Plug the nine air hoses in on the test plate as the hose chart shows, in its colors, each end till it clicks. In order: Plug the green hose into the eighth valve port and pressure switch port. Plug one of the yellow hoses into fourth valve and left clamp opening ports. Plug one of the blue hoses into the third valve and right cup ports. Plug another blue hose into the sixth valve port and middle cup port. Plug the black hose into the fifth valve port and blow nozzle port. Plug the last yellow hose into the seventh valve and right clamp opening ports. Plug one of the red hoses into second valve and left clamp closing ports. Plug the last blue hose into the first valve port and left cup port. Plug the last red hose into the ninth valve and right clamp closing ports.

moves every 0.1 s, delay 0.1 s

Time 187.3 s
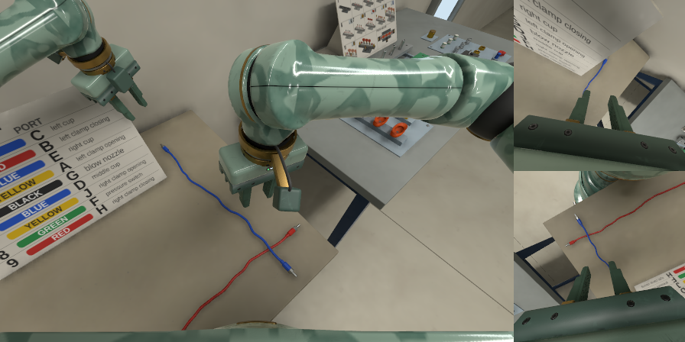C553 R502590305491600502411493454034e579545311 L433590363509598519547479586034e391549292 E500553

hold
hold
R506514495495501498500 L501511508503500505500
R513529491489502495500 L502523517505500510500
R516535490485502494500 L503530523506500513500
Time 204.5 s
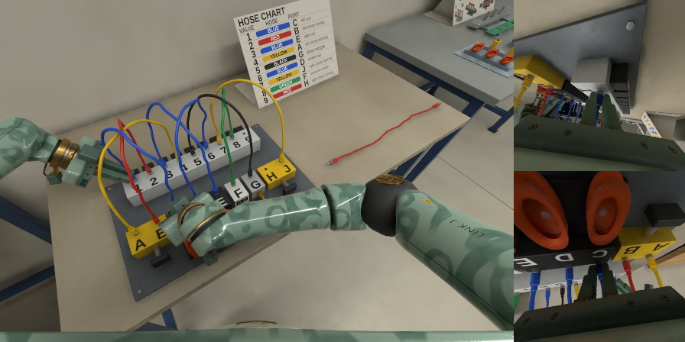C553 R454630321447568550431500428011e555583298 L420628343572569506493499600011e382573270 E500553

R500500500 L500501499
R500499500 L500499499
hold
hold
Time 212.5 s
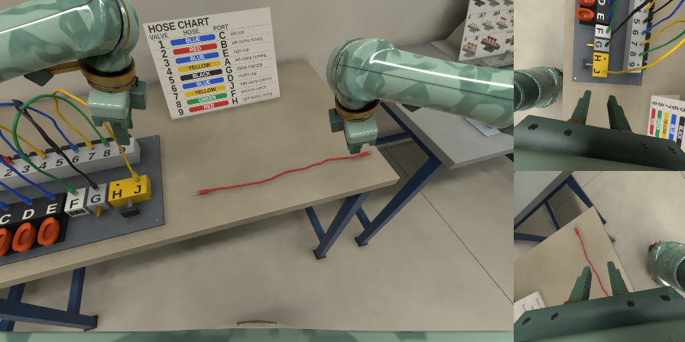C553 R560599347534591523511520403030e605550299 L441587337466594506488489599031e400539300 E500553

R534520533498489485500 L525537504496500515500
R534522533499489485500 L525538504495500514500e551509522
R532524533499489485500 L524537505495500513500
R531525533499490485500 L524536505495500513500
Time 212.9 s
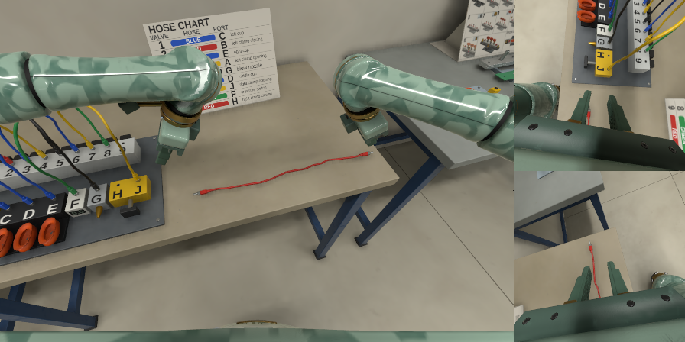C553 R575609362549583526530511405030e602558300 L452604339445583499490494599031e422543310 E500553

R528528530499492487500 L522538504496500511500
R524532527500493488500 L520540503496500509500
R516533520501494491500 L515539502497500506500
R509532513501496494500 L510536501498500503500
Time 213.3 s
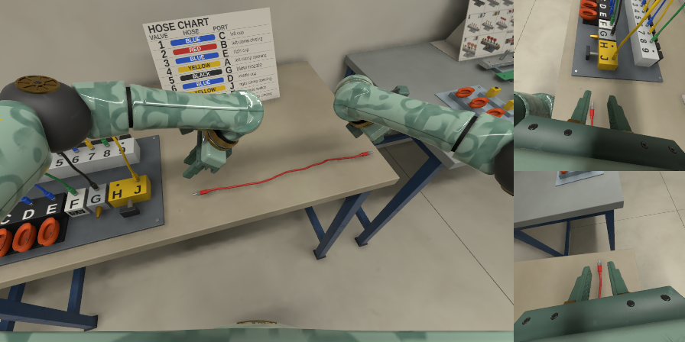C553 R587623374561574529542501409030e594565301 L461621341431573493490499599031e443556310 E500553

R504528508501497497500 L505531500499500501500
R501523504 L501525499
R499513501501499500500 L500515499
L500505499
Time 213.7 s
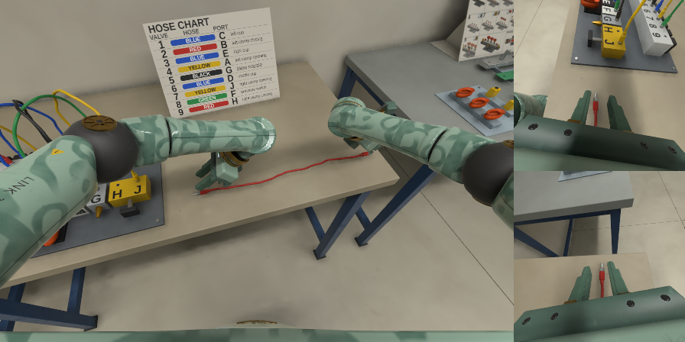C553 R590634377563571531544499410030e589569301 L463633341430571492489500599031e449565307 E500553

hold
hold
R500512501 L500512501
R501524503 L500523501
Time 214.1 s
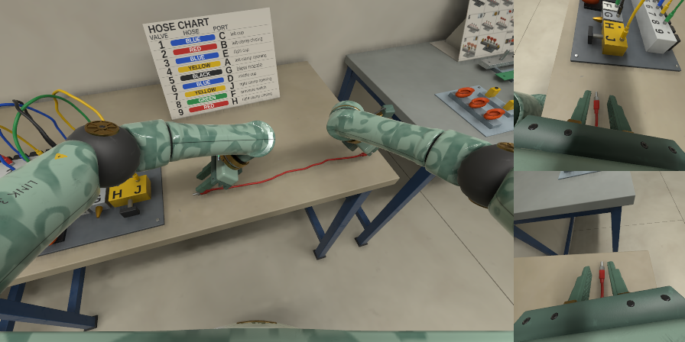C553 R590637377563571532545500411030e588570302 L463635342430571493489500599031e450566307 E500553

R501522502500500499500 L500523500
R500514500 L500515499
R498508499 L501508499
R498504499 L500504499
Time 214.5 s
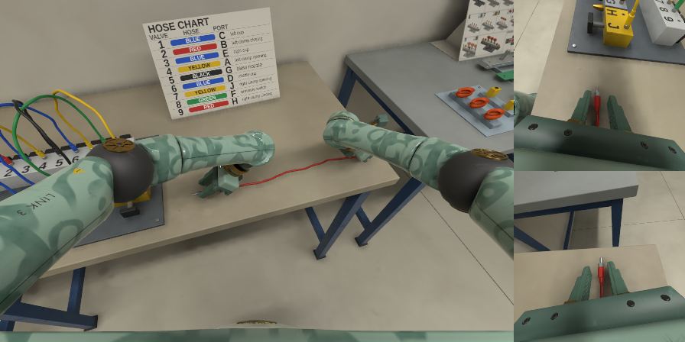C553 R590644378564570531545500411030e582573302 L464643342430571492489500599031e453571304 E500553

L500502499
R500500500
hold
R500499500500500500470 L500500500500500500469
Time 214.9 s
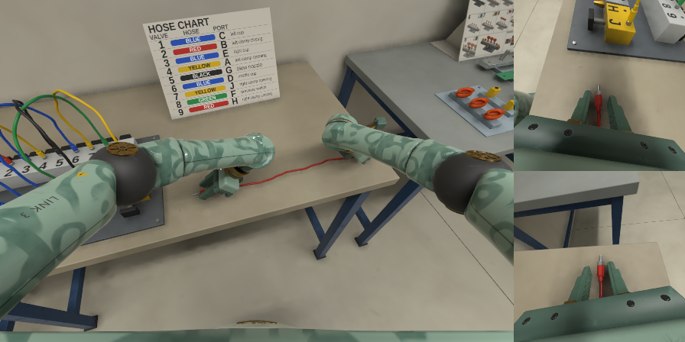C553 R590644378564570532545500411030e582573302 L464643342430571492490500599031e453572304 E500553

hold
hold
R500500499
hold
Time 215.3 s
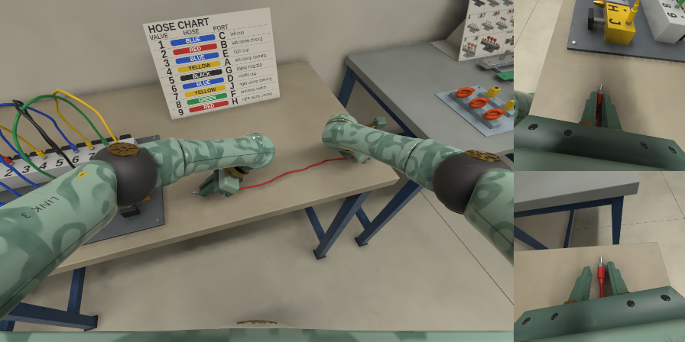C553 R590644378564570531545500411030e582573302 L464643342430571492489500599011e454572304 E500553

L500499499
hold
hold
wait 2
R500489499501499502500 L501487499501500500500
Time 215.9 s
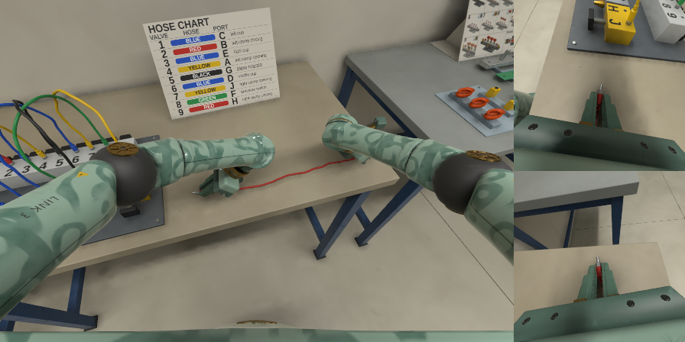C553 R590644378564570531545500411011e582573302 L464643342430571492489500599011e454572304 E500553

R499478498501499503500 L502475497502499498500
R497475495502498507500 L505469493503497495500
R495478492502496512500e537485491 L508469488505495491500
R494485490502495515500e537486488 L511473486506494489500
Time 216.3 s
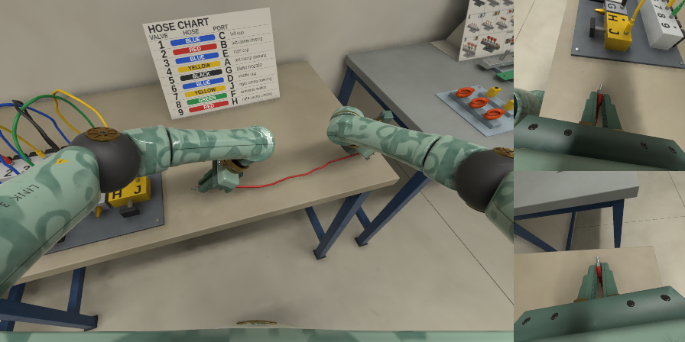C553 R588636376557574535547505412011e595568299 L466633340434575494487496599011e443562308 E500553

R493492490502496516500 L513480485506493489500
R493497489501496517500 L514485484507492489500e480490502
R493499489500495517500 L515487484508492488500
R493501488500496517500 L515489483507493487500
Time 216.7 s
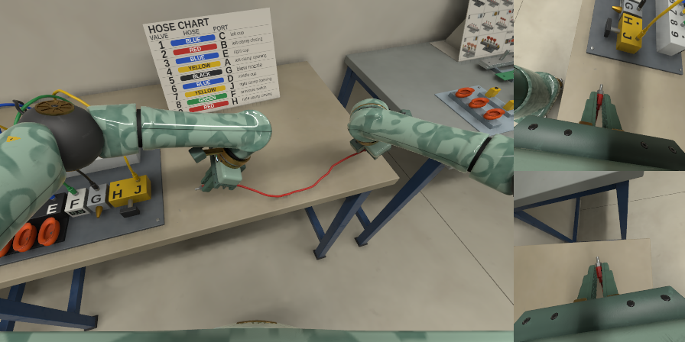C553 R585633372535585540550519415011e608566292 L471625333449586498476489596011e434557310 E500553

R492502488500496517500 L516490484507493487500
R491503488499496517500 L518492484508493487500
R491503488497497517500 L519493484508492488500
R492504488496497517500 L519493483508493488500
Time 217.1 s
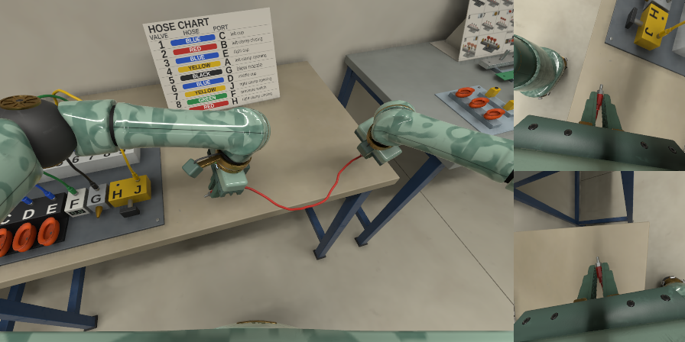C553 R582634367511591540548531418011e616565286 L479622326466594504464483592011e428556309 E500553

R492503488496497516500 L519493484509493487500
R492502488495497516500 L520494483509493487500
R492502488495498515500 L519494485507493489500
R495501493497499509500 L512496491504496493500
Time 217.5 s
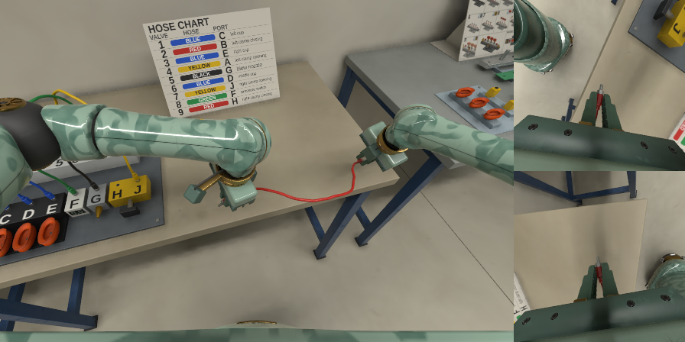C553 R578636362487593534544536418011e620565282 L487619319483597514451479584011e425556309 E500553

R499500497499499503500 L505498496
hold
R500500500500500500500 L500500500500500500500
R500500500
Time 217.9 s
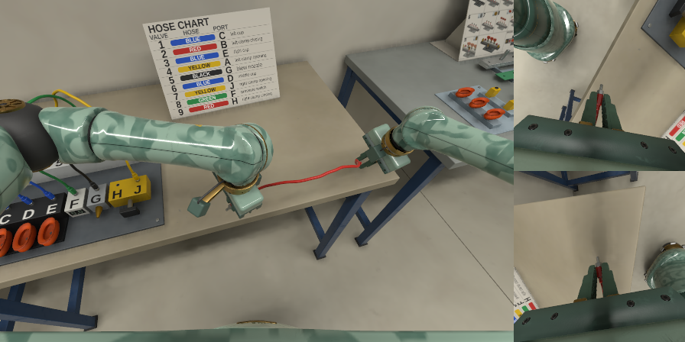C553 R577636360481593532543537417011e620565281 L489618317487598516448479583011e425557308 E500553

hold
L499499499
B502501505
B506504514
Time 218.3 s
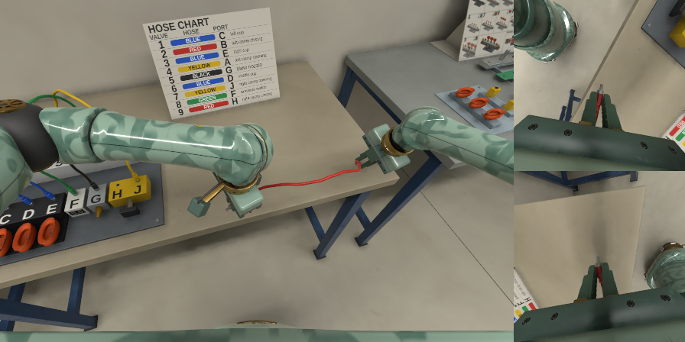C553 R577636361481593532542537417011e619565282 L489618317486598516448479583011e425556308 E500553

B510507525
B514510536
L499500501 B517513545
B520516552
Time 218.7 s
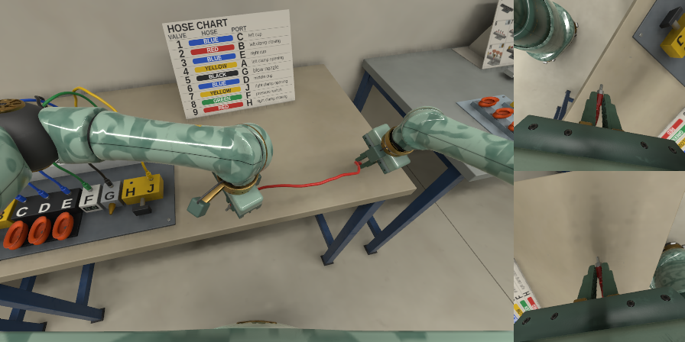C553 R577636361481593532542537417011e620565281 L489618317486598516448479583011e425556308 E500553

B522517558
B523518563
B524519565
B525520564
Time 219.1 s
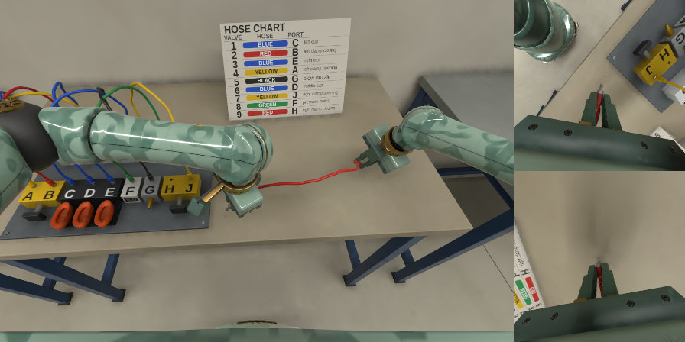C553 R577636361481593532542537417011e617565285 L489618317486598516448479583011e422556308 E500553

B524519562
B522517558
B520515553
B518513546
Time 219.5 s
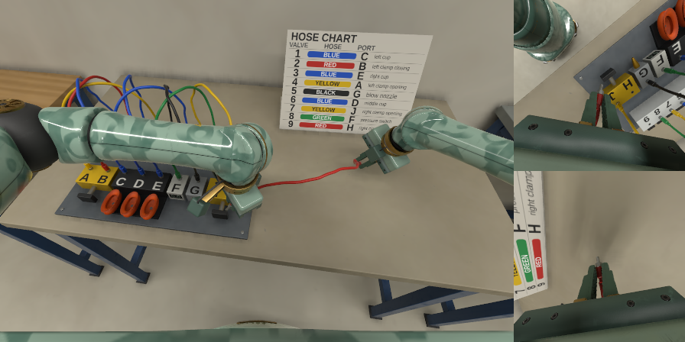C553 R577636361481593532542537417011e620565281 L489618317487598516448479583011e425556308 E500553

B514511536
B510508526
B506504516
hold
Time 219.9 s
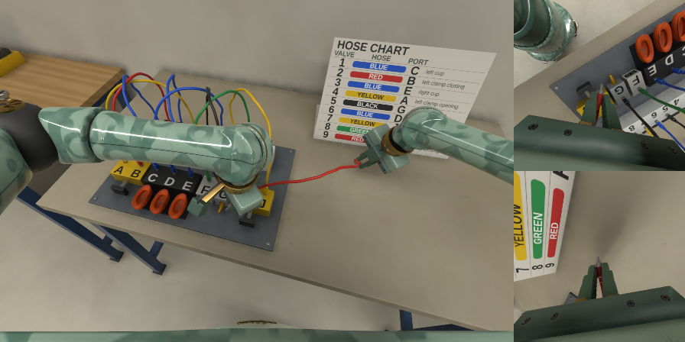C553 R578636360482593532542537417011e620565281 L489618317487598516448479583011e425556308 E500553

hold
hold
hold
hold
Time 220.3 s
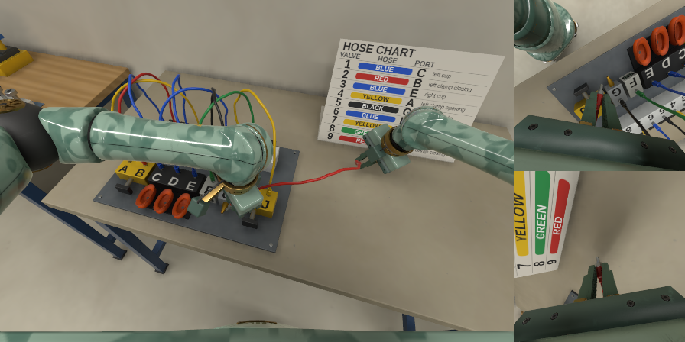C553 R577636361481593532542537417011e620565281 L489618317486598516448479583011e425556308 E500553

hold
R489489501497501504500 L505499498502498496500
R476479503493502509500 L509500496505496492500
R467473505490502511500 L510500495507494489500
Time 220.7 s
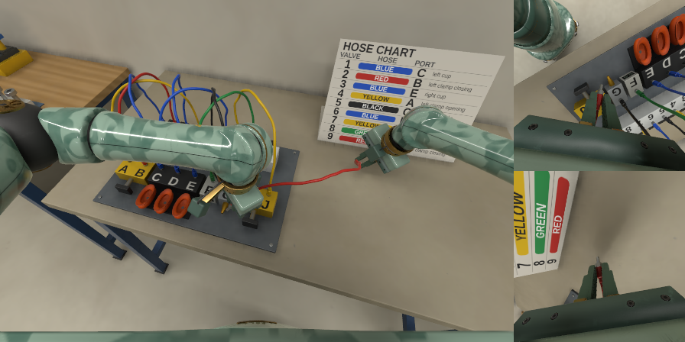C553 R574633361478593530540536416011e618564283 L491618317490598518445479581011e424558308 E500553

R463473505489503512500 L510500496508494487500
R461474505489503513500 L510499497508494487500
R461477505489503513500 L510499499509493487500
R460481505489504512500 L509498502509493487500
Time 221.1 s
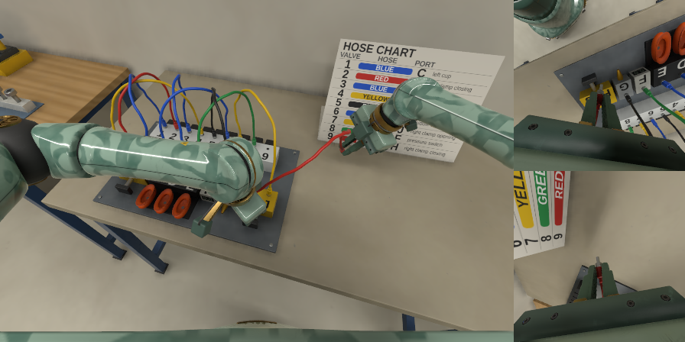C553 R558622363461591516530528409011e611562292 L495618316506595529434481573011e420563305 E500553

R459485505489505512500 L507497504509494487500
R458489505490505512500 L505497508509494487500
R457490506490506511500 L504496512510494487500
R455491506490507511500 L502494517510494487500
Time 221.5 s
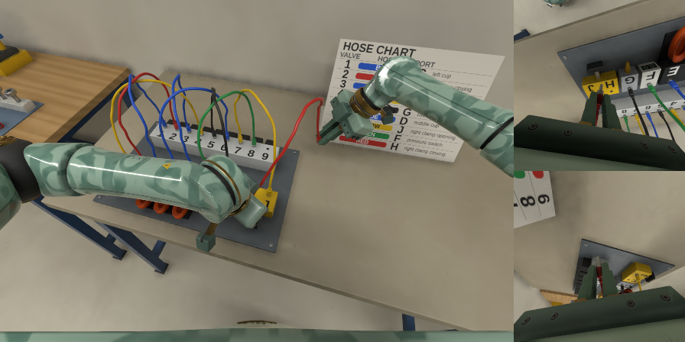C553 R540616366446584504519517403011e599563299 L498617318520588543424486563011e415569300 E500553

R454492506491508511500 L500493522509494486500
R454495506492509511500e474503510 L499496527508495486500
R457499506493509510500 L497501529508495487500
R466510505495507507500 L497512525506496490500
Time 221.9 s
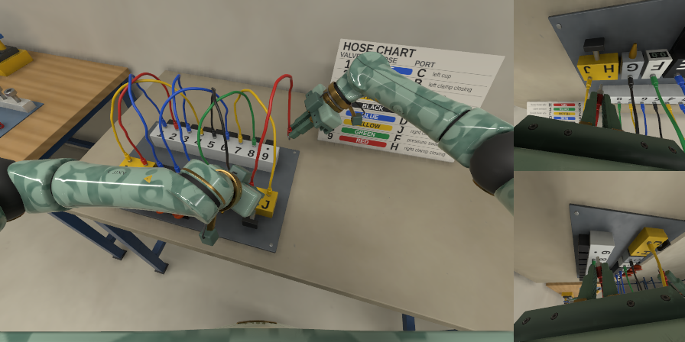C553 R520613369434575501505505400011e587565304 L499616329532576556417495555011e408573295 E500553

R477520504497505505500 L498522518504497493500
R488523502499503503500 L499524510502499496500
R496520500500502501500 L499521504501500498500
R499512500500501500500 L500513501
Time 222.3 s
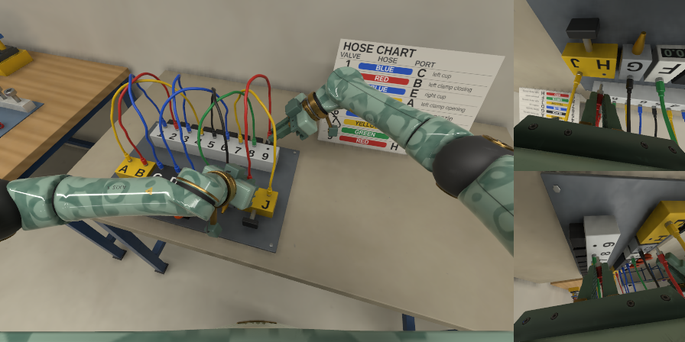C553 R511621370429570501499501400011e579570304 L498624336537570561415500552011e407578291 E500553

hold
L500500499
hold
R501500499 L500500499
